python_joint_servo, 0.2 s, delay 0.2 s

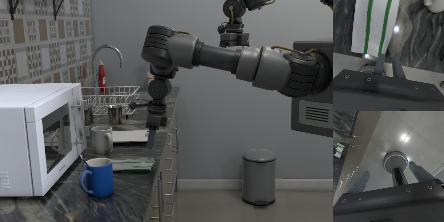R joints 152 -13 -131 89 -27 60 -155, 454 53 321, 0 0 -100, 0 -100 0, 110. L joints 109 39 -123 96 -70 0 10, 575 375 60, 15 15 -98, 71 -71 0, 23. Torso joints 709. Camera -552 1252 482, 74 -63 -21, -65 -76 -3
right.servo_j([2.645, -0.225, -2.289, 1.552, -0.477, 1.047, -2.712])
right.gripper.move(0.110)
left.servo_j([1.901, 0.686, -2.150, 1.675, -1.218, 0.009, 0.168])
left.gripper.move(0.023)
torso.move(0.709)

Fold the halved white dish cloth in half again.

right.servo_j([2.644, -0.225, -2.289, 1.555, -0.477, 1.044, -2.711])
left.servo_j([1.870, 0.726, -2.137, 1.505, -1.252, 0.074, 0.420])
torso.move(0.710)
